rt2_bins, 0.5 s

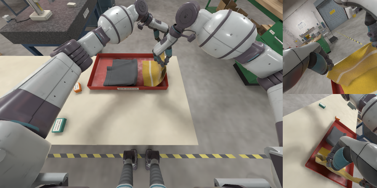R 623 -136 199, 0 -26 -97, 0 97 -26, 0, tips 20 44 154, 30 61 155, 5 62 154. L 824 -152 195, -1 -25 -97, 1 97 -25, 0, tips 19 -54 152, 31 -61 154, 5 -56 152. Base. Head 0 62. Camera 176 0 632, 47 0 -88, 0 -100 0

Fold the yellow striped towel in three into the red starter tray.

0 128 142 111 123 128 128 255 128 128 128 128 128 128 128 128 128 128 143 112 122 128 128 254 128 128 128 128 128 128 128 128 128 128 128 128 128 128
